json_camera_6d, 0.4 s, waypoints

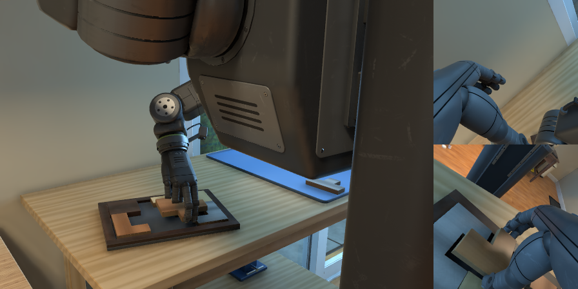R -64 129 834, -4 95 30, 35 30 -89, 58, tips 13 5 105, 19 75 105, 5 75 105, -8 34 48, -18 34 43. L -125 -180 850, -1 96 27, 57 23 -79, 81, tips 13 10 103, 18 -89 104, 3 -90 105, -11 -90 102, -24 -88 86. Base. Camera 1204, 1 -96 -27
{"right": {"position": [-0.064, 0.129, 0.834], "rotation": [0.936, -0.067, 0.345, 0.349, 0.300, -0.888], "gripper": 0.058, "thumb": [0.013, 0.005, 0.105], "index": [0.019, 0.075, 0.105], "middle": [0.005, 0.075, 0.105], "ring": [-0.008, 0.034, 0.048], "little": [-0.018, 0.034, 0.043]}, "left": {"position": [-0.125, -0.180, 0.850], "rotation": [0.820, -0.148, 0.553, 0.572, 0.227, -0.788], "gripper": 0.081, "thumb": [0.013, 0.010, 0.103], "index": [0.018, -0.089, 0.104], "middle": [0.003, -0.090, 0.105], "ring": [-0.011, -0.090, 0.102], "little": [-0.024, -0.088, 0.086]}, "base": [0.000, 0.000, 0.000]}

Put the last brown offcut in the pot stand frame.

{"right": {"position": [-0.063, 0.135, 0.836], "rotation": [0.935, -0.061, 0.349, 0.350, 0.314, -0.883], "gripper": 0.043, "thumb": [0.014, 0.023, 0.104], "index": [0.020, 0.066, 0.106], "middle": [0.006, 0.066, 0.104], "ring": [-0.009, 0.034, 0.048], "little": [-0.018, 0.034, 0.044]}, "left": {"position": [-0.125, -0.180, 0.850], "rotation": [0.820, -0.148, 0.553, 0.572, 0.228, -0.788], "gripper": 0.081, "thumb": [0.013, 0.010, 0.103], "index": [0.018, -0.089, 0.104], "middle": [0.003, -0.090, 0.105], "ring": [-0.011, -0.090, 0.102], "little": [-0.024, -0.088, 0.086]}, "base": [0.000, 0.000, -0.001]}
